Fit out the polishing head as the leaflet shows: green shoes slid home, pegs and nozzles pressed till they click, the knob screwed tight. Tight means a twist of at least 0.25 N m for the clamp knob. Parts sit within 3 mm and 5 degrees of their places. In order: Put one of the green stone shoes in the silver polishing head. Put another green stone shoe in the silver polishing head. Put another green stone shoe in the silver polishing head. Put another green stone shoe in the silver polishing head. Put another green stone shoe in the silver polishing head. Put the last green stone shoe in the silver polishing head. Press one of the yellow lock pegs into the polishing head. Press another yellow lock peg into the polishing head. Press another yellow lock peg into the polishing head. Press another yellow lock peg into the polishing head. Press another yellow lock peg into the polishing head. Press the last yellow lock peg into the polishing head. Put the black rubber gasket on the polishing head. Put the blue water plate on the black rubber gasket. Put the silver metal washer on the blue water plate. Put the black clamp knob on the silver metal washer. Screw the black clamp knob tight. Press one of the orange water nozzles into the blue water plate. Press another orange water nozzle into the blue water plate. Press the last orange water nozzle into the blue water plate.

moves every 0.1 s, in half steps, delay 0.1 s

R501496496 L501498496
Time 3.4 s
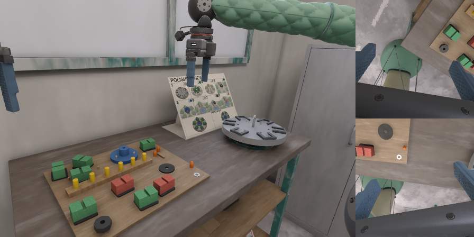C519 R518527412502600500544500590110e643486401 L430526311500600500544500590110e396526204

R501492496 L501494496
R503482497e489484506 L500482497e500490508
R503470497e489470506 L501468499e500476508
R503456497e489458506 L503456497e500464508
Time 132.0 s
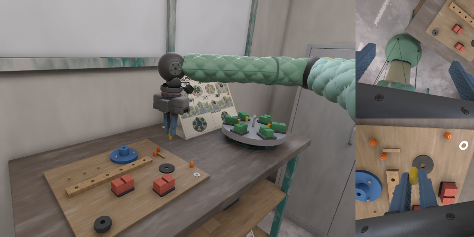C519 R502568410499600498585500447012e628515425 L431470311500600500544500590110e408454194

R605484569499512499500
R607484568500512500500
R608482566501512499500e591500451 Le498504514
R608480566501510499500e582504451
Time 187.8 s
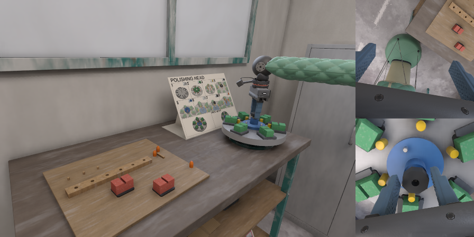C519 R591571467502600500481500598046e686515385 L431470311501600500544500590110e407455193

R501496499501392501500e493502510
R501496499501394501500
R501496496500390500500e493502510
R501496496501390499500
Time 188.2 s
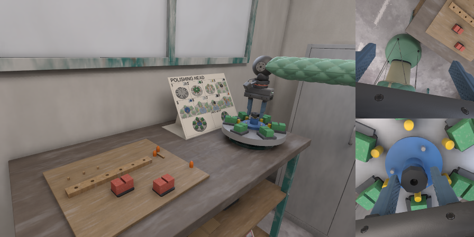C519 R591571467500600501415500553046e686515385 L431470311501600500544500590110e407455193

R500496497500390500500e493502510
R501496496500392500500
R501496499501406501500e495502509
R501496499500426500500
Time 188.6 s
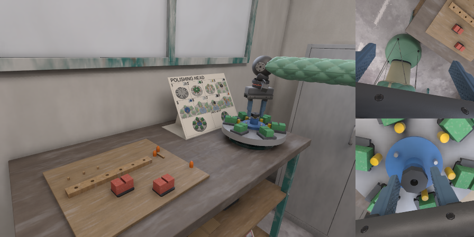C519 R590571468499600502403500475046e686515384 L431470311501600500544500590110e407455193

R501496496500458500500
hold
R501496499500498500500
R501496499500500500476
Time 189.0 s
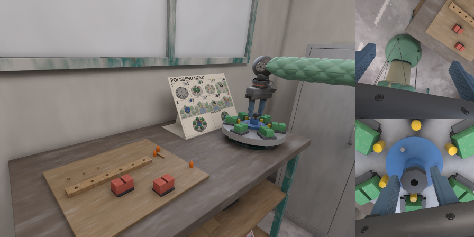C519 R590571468499600501409500457046e686514385 L431470311501600500544500590110e407455193

hold
hold
hold
hold
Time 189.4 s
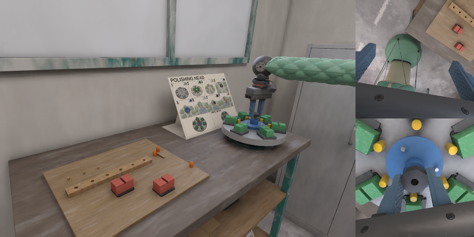C519 R590571468499600501409500458034e686514384 L431470311501600500544500590110e407455193

R500496497500522500500
R500496497500550500500e493506510
R500496497500576500500
R500496497500596500500e493502510
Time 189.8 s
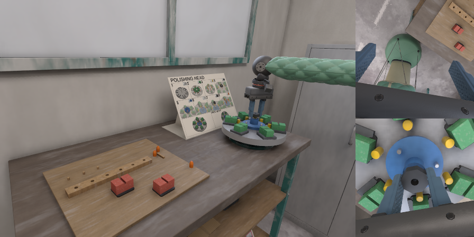C519 R590571468500600501400500492034e686515385 L431470311501600500544500590110e407455193

R500496497500606500500
R500496497500608500500e493502510
R500496497500606500500
R500496497500608500500e493502510
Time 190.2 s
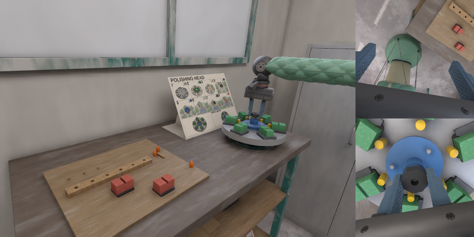C519 R591571467501600501426500567034e686514384 L431470311501600500544500590110e407455193

R500496497500610500500
R500496497500610500500e493502510
R500496497500608500500
R500496497500610500500e493502510
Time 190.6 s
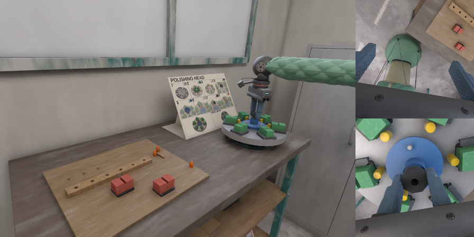C519 R591571467501600500501500600034e686514384 L431470311501600500544500590110e407455193

R500496497500608500500
R500496497500610500500e492502512
R500496497500608500500
R500496497500608500500e492502512
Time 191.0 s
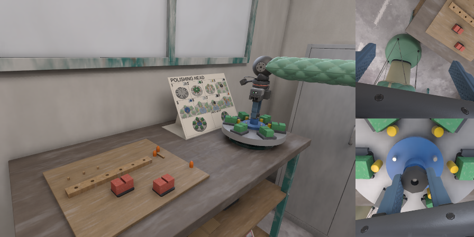C519 R590571466501600499574500567034e687514384 L431470311501600500544500590110e407455193

R500496497500608500500
R500496497500606500500e492502512
R500496497500608500500
R500496497500610500500e492502512
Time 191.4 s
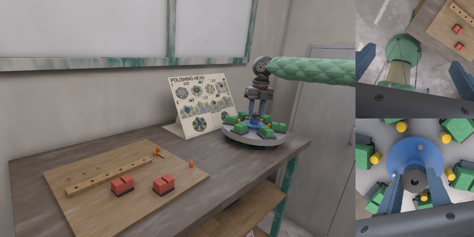C519 R590571467500600498599499490034e686514384 L431470311501600500544500590110e407455193

R500496497500608500500
R500496497500608500500e492502512
R500496497500608500500
R499496499500610500500e492502512
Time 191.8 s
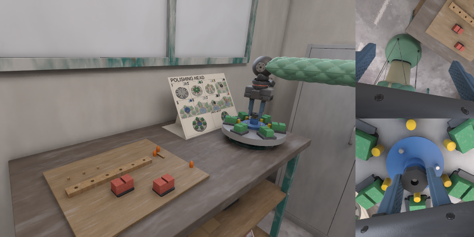C519 R589571467499600499559499419034e686514384 L431470311501600500544500590110e407455193

R499496499500606500500
R499496499500608500500e492502512
R500496497500594500500
R500496500500574500500
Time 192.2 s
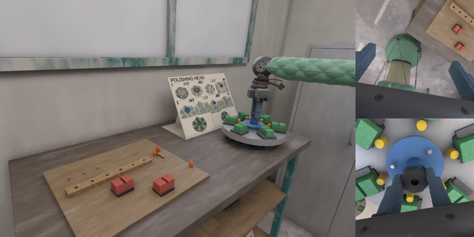C519 R590571468499600500486499401034e686514385 L431470311500600500544500590110e407455193

R500496500500544500500e493502510
R500496500500518500500
hold
hold
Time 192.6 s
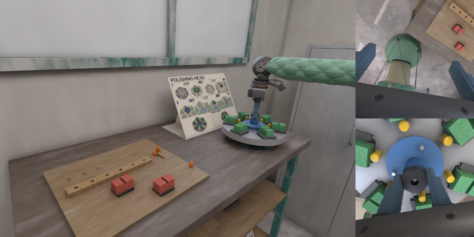C519 R590571468499600500465499406034e686515385 L431470311501600500544500590110e407455194

R500496497500500500500
hold
hold
hold
R500496497500500500500
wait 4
R500496497500498500514
R500496497500498500512
hold
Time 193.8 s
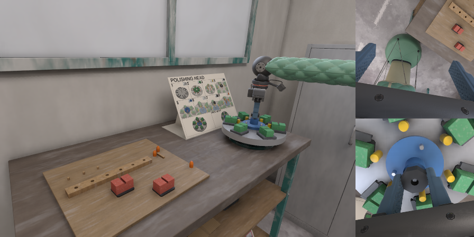C519 R590571468499600500465499406042e686515385 L431470311501600500544500590110e407455193

R501496496500500500500
R503496497500486500500
R501496499500458500500
R500496497500432500500e493502510
